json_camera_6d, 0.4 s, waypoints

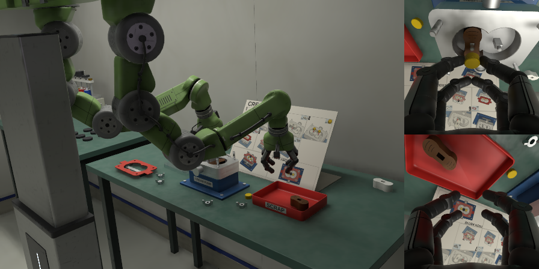R 255 103 1289, 16 76 63, -97 0 24, 33, tips 18 -25 147, 18 25 147, -18 24 146, -18 -25 147. L 62 49 1440, 34 79 50, -68 -16 71, 19, tips 19 18 146, 18 -17 146, -18 -7 143, -18 7 143. Base. Camera 1465, -7 -96 -29
{"right": {"position": [0.255, 0.103, 1.289], "rotation": [-0.183, 0.648, -0.739, -0.970, 0.003, 0.243], "gripper": 0.033, "thumb": [0.018, -0.025, 0.147], "index": [0.018, 0.025, 0.147], "middle": [-0.018, 0.024, 0.146], "ring": [-0.018, -0.025, 0.147]}, "left": {"position": [0.062, 0.049, 1.440], "rotation": [-0.650, 0.584, -0.486, -0.681, -0.163, 0.714], "gripper": 0.019, "thumb": [0.019, 0.018, 0.146], "index": [0.018, -0.017, 0.146], "middle": [-0.018, -0.007, 0.143], "ring": [-0.018, 0.007, 0.143]}, "base": [0.000, 0.000, 0.000]}

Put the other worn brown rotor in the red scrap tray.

{"right": {"position": [0.255, 0.105, 1.289], "rotation": [-0.183, 0.648, -0.739, -0.970, 0.003, 0.243], "gripper": 0.033, "thumb": [0.018, -0.025, 0.147], "index": [0.018, 0.025, 0.147], "middle": [-0.018, 0.024, 0.146], "ring": [-0.018, -0.025, 0.147]}, "left": {"position": [0.043, 0.049, 1.438], "rotation": [-0.763, 0.550, -0.339, -0.521, -0.215, 0.826], "gripper": 0.004, "thumb": [0.019, 0.009, 0.143], "index": [0.018, -0.005, 0.142], "middle": [-0.018, -0.005, 0.143], "ring": [-0.018, 0.005, 0.143]}, "base": [0.000, 0.000, 0.000]}
